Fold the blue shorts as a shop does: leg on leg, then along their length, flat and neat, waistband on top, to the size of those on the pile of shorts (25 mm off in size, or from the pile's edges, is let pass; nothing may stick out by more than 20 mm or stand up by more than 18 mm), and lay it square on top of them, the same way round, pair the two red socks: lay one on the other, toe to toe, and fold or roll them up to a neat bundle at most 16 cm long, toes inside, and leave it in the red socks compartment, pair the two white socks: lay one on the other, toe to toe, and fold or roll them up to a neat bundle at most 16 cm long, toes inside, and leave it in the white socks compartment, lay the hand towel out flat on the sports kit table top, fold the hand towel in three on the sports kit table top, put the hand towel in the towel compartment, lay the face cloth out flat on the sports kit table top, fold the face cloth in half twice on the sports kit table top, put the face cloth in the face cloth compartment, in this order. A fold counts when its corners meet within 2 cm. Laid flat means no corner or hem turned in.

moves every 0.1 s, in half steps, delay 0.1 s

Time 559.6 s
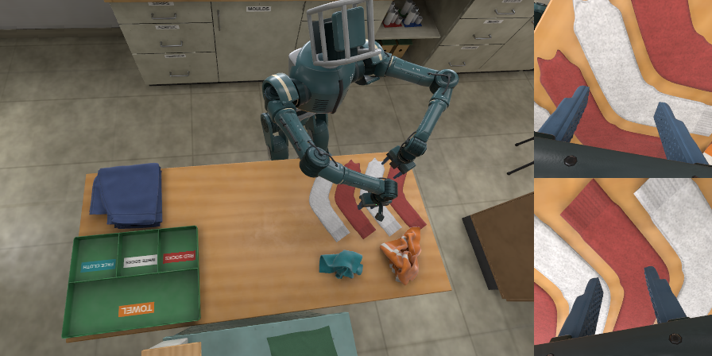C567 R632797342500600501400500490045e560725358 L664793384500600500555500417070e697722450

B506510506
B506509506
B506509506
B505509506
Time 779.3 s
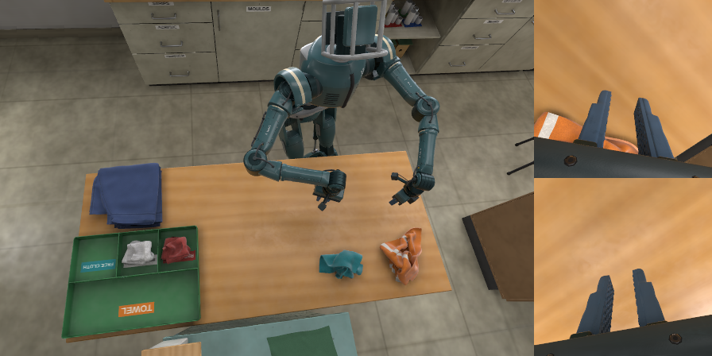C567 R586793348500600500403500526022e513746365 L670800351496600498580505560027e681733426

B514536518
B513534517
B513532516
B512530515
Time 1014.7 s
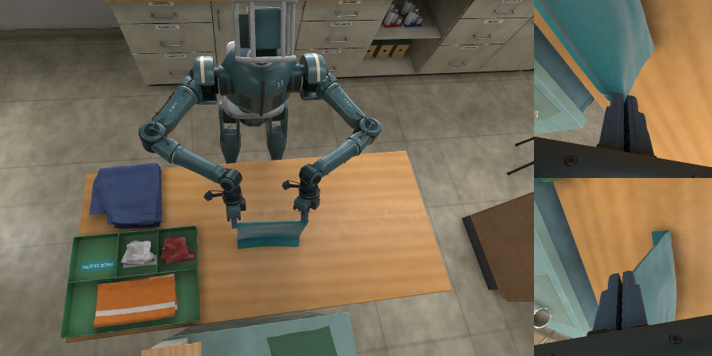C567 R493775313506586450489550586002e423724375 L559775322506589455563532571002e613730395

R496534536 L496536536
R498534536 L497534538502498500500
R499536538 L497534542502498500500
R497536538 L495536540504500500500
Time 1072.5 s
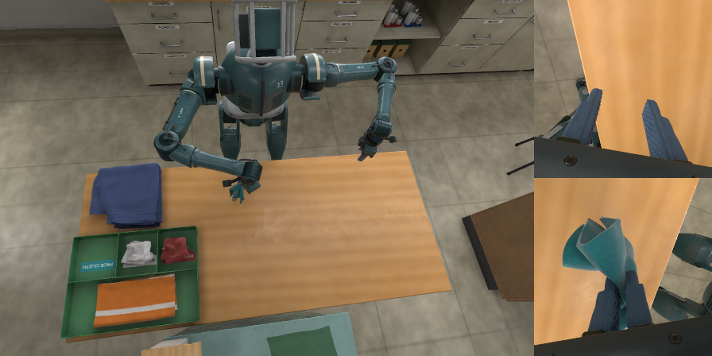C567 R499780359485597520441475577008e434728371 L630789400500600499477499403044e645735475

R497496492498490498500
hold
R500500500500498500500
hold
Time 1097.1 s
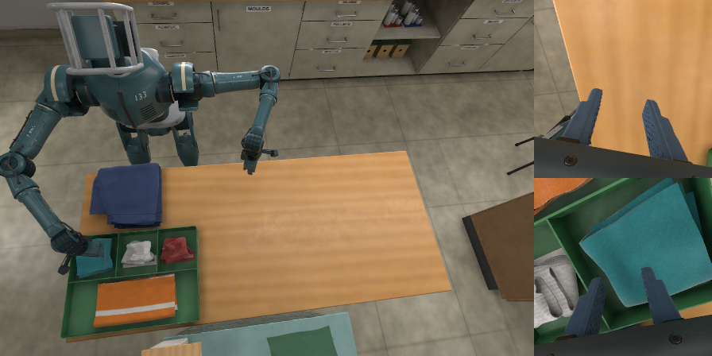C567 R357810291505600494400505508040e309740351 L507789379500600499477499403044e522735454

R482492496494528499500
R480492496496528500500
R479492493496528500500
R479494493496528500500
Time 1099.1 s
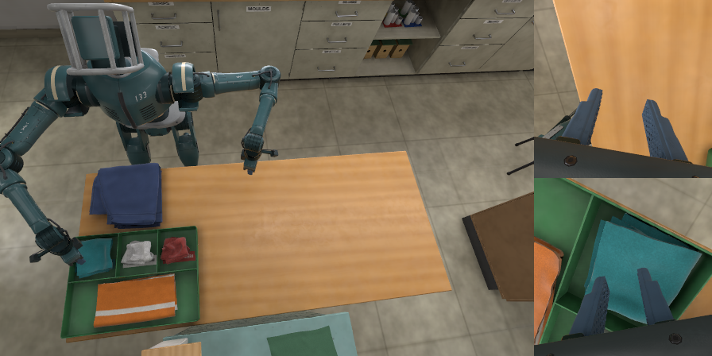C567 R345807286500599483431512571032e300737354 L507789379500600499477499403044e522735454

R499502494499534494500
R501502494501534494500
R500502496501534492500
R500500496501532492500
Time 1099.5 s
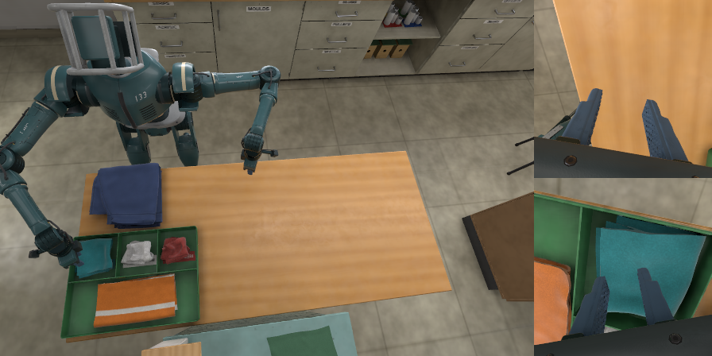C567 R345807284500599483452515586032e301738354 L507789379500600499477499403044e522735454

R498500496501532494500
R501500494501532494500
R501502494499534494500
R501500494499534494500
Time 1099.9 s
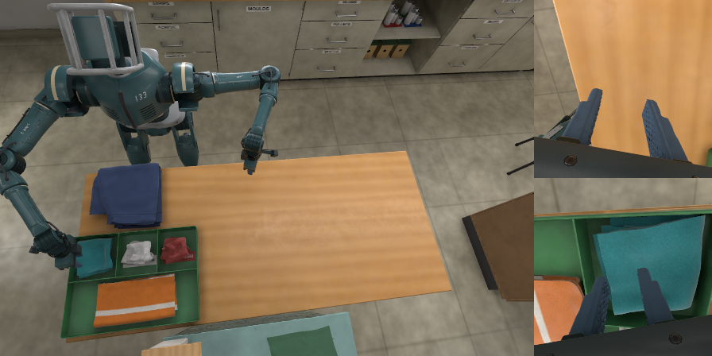C567 R345807283501599483474517595032e302738354 L507789379500600499477499403044e522735454

R500500496501532494500
R500502496501532494500
R500502496501534494500
R500502496501534492500
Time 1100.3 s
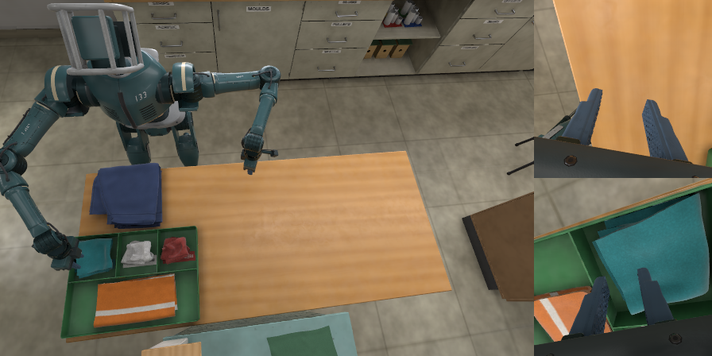C567 R345807282501598483499517598032e303739354 L507789379500600499477499403044e522735454

R498502496501532492500
R498502496499532494500
R501500494499532494500
R501500494501534494500
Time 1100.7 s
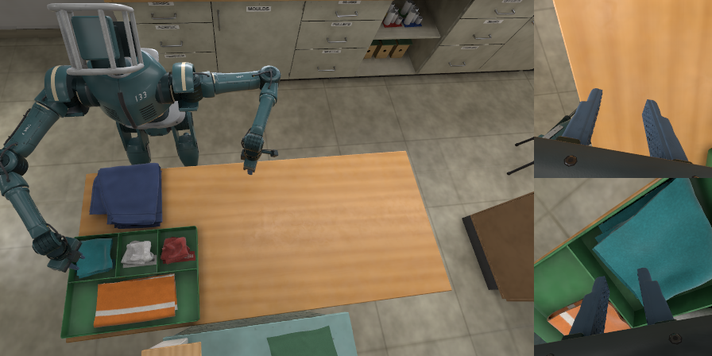C567 R344808281502598483521517596032e303739353 L507789379500600499477499403044e522735454

R500502496501534494500
R500502496499532494500
R500502496499532494500
R501504494501534494500
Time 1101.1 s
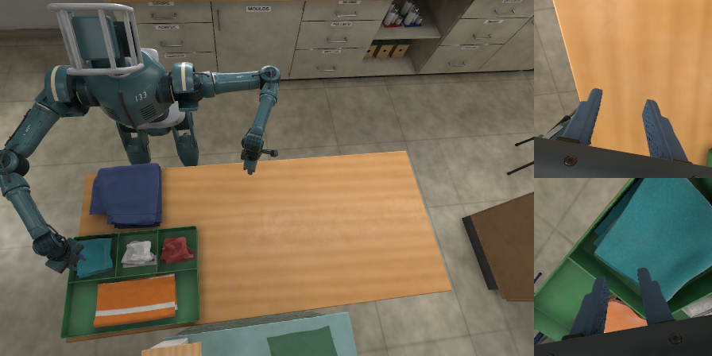C567 R344808280502598482547515587032e304740353 L507789379500600499477499403044e522735454

R501504494501532494500
R501504494499532494500e502496500
R501502494499534494500
R503502494499534492500
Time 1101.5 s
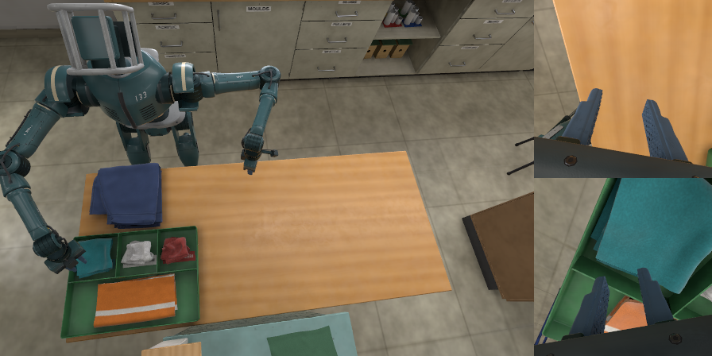C567 R344809279502598481565513575032e305740353 L507789379500600499477499403044e522735454

R503502494501532492500
R500502496501532494500
R500502496501532494500
R501504494499532494500
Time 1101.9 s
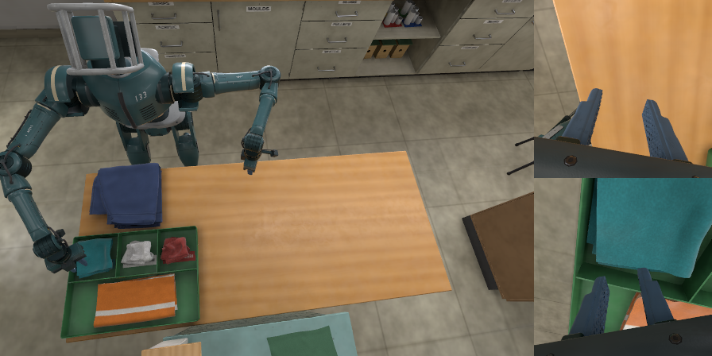C567 R344809277503598481584508554032e306740352 L507789379500600499477499403044e522735454

R501504492499534494500
R501502494501534494500
R501502494501532494500
R500502496499528494500
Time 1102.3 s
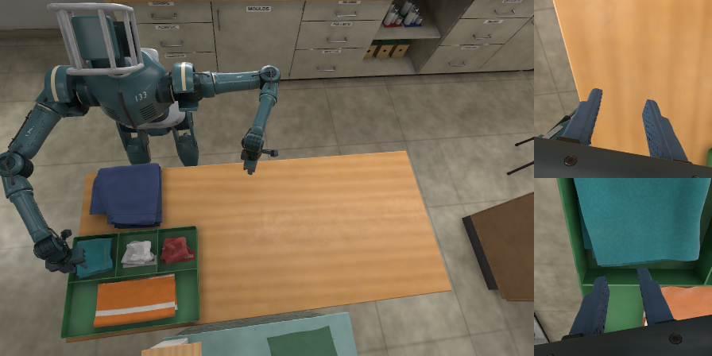C567 R344810276502598480594505534032e307741352 L507789379500600499477499403044e522735454

R500504496498526496500
R500504496500522496500
R500502496500516496500
R500500498500508498500
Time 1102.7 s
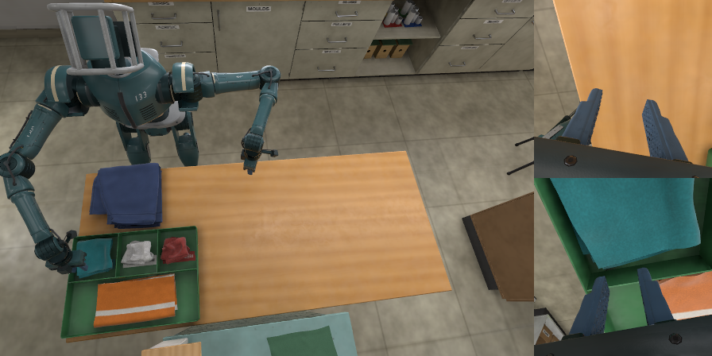C567 R344810275502598479599501514032e308742352 L507789379500600499477499403044e522735454

hold
hold
R497500508
R496500516502500500500
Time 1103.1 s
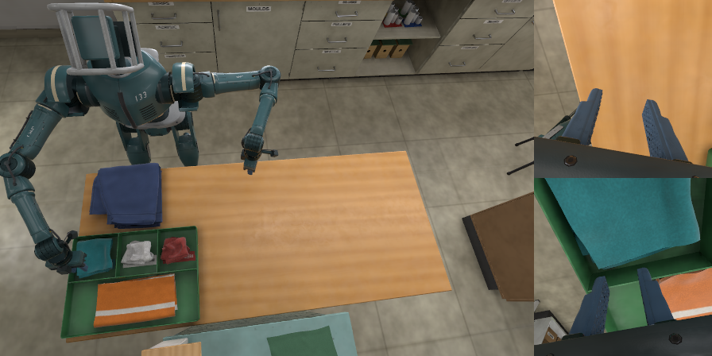C567 R344810275502598479599500512032e308742352 L507789379500600499477499403044e522735454

R493502521506500501500
R493502525508500501500
R491504525506500501500
R493506525506500501500
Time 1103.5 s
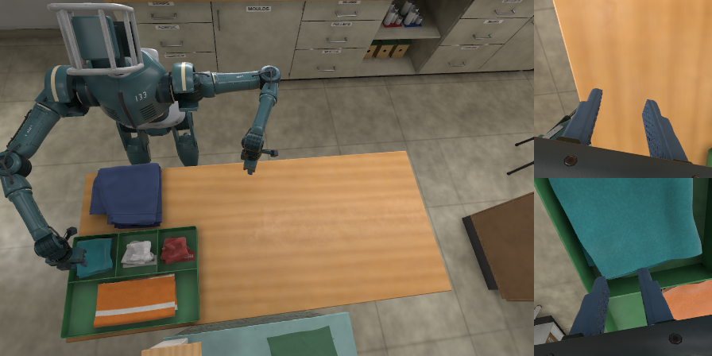C567 R343811280502599483599501512032e305741353 L507789379500600499477499403044e522735454

R493508525506500501500
R495510524508500501500
R495510522508500501500
R494512519506500501500
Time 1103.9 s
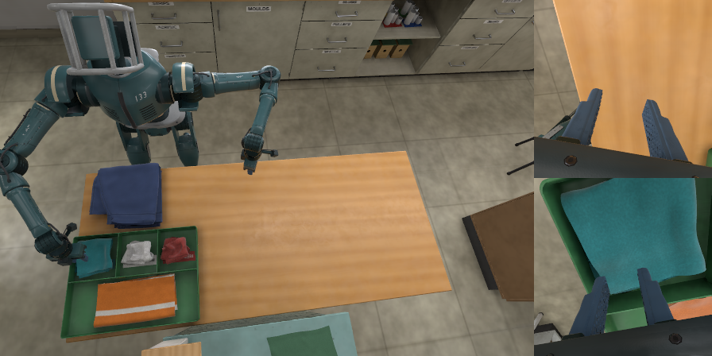C567 R342812284501599487599500512032e302741354 L507789379500600499477499403044e522735454

R494514519506500501500
R494518519506500501500
R496520518506500501500
R498524514506500501500
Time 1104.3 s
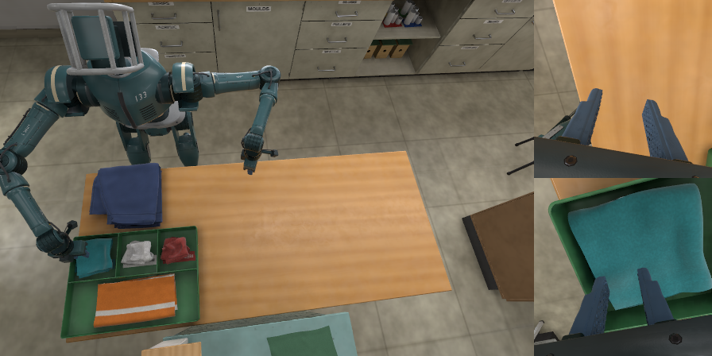C567 R340816289501600492599500512032e300742355 L507789379500600499477499403044e522735454

R501526508
R502526502
R500522498
R500520498
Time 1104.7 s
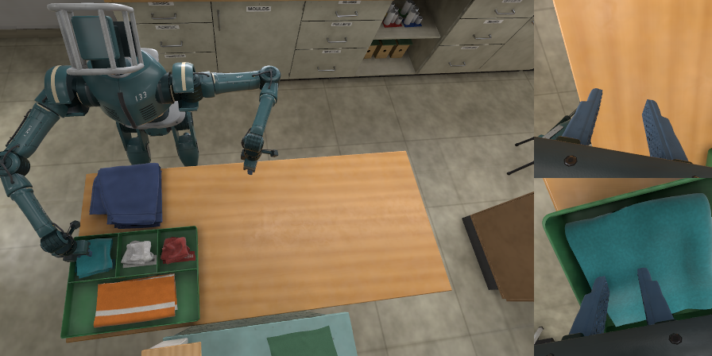C567 R340821290500600494599500512032e301745355 L507789379500600499477499403044e522735454

R500518498
R500514500
hold
hold
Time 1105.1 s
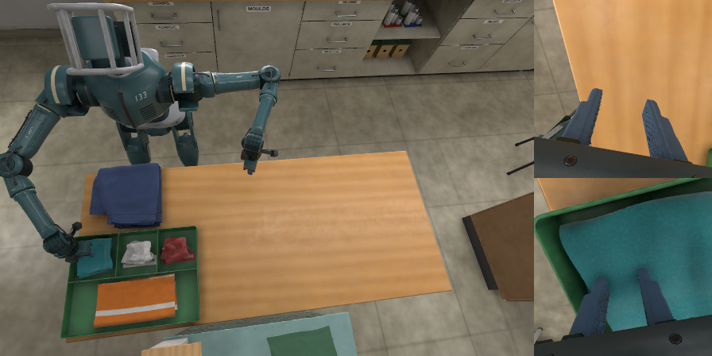C567 R340824290500600494599500512032e302747355 L507789379500600499477499403044e522735454

hold
R500502500
R500504500
R500506500
hold
R500504500
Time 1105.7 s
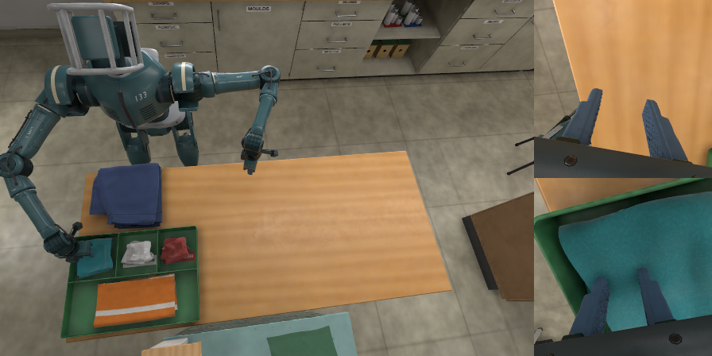C567 R340825290500600494599500512032e302747355 L507789380500600499477499403044e522735454

R500504500
hold
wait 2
R500504500
hold
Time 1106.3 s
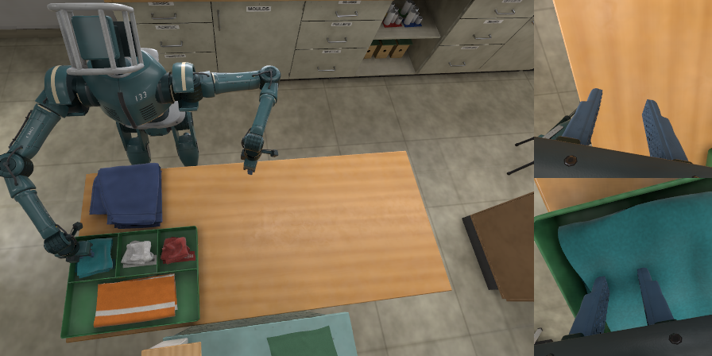C567 R340825290500600494599500512032e302747355 L507789380500600499477499403044e522735454

hold
R500504500
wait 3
R500504500
R500506500
R500508500
R500508500
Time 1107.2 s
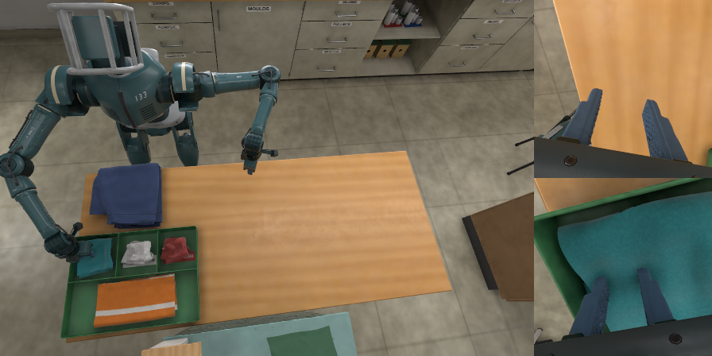C567 R340826290500600494599500512032e302748355 L507789380500600499477499403044e522735454

R500508500
R500508500
R500510500
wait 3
R502498500
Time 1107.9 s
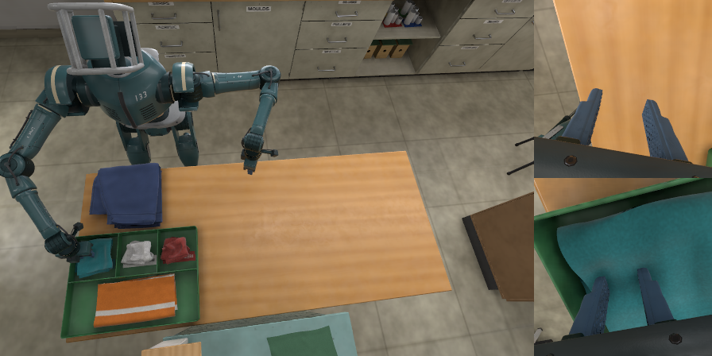C567 R340826290500600493599501512032e303748355 L507789380500600499477499403044e522735454

R502492500502500500500
R502488498
R504482498
R503478494498500498500
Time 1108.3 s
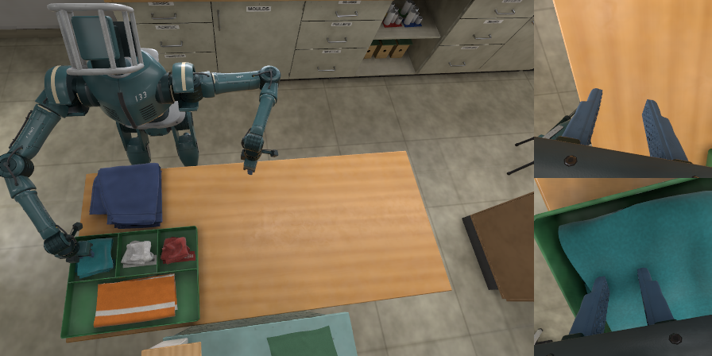C567 R341824290500600494599501512032e303747355 L507789379500600499477499403044e522735454

R501478488494500497500
R502480482492500499500
R503482478490500499500
R505484472490500499500
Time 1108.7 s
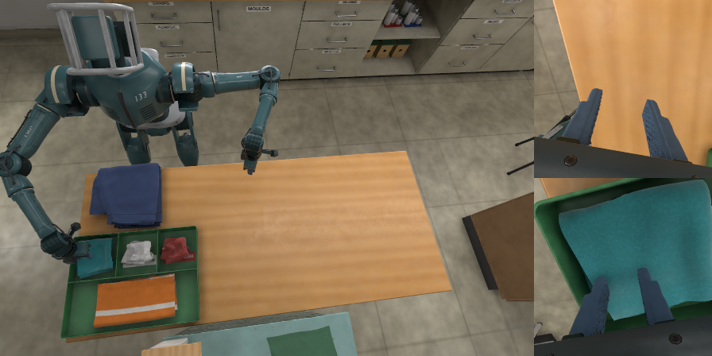C567 R341820287501600490599500512032e302745355 L507789379500600499477499403044e522735454

R506486470490500499500
R505492474492500499500
R502496482494500499500
R501500490
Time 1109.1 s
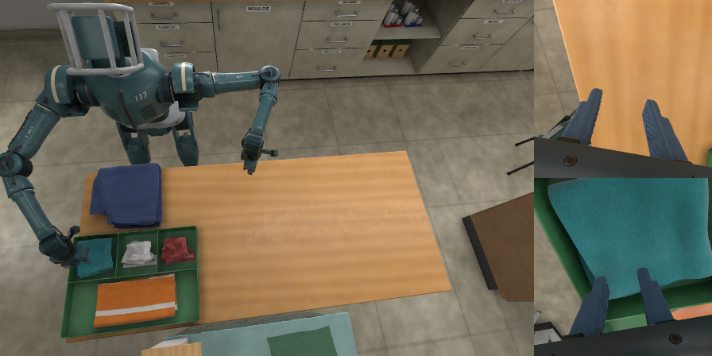C567 R342817282502599484599500512032e303744354 L507789379500600499477499403044e522735454

R502500496
hold
hold
R505494495500500500468
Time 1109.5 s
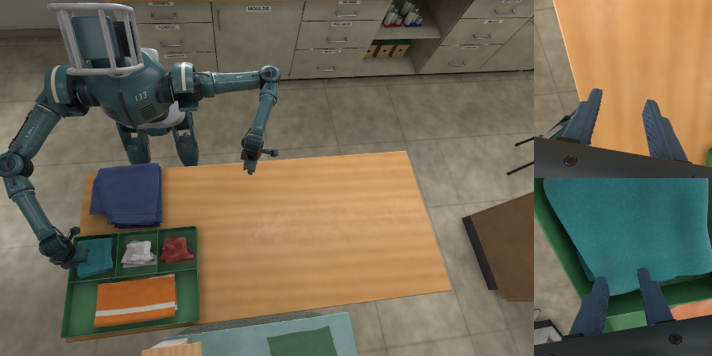C567 R342817281502599483599500512032e304745354 L507789379500600499477499403044e522735454

R511488491498500500500
R519484490496500500500
R521484490496500500500
R523484489496500500500
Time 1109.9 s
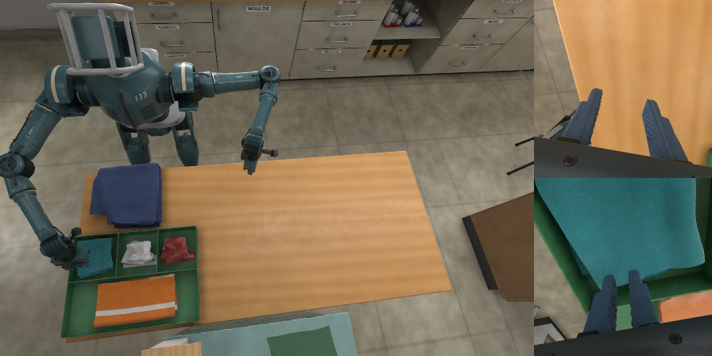C567 R345815279502598481599500512009e306744353 L507789379500600499477499403044e522735454

R524488487496500500500
R524492487496500500500
R522496486496500502500
R522498486496500500500
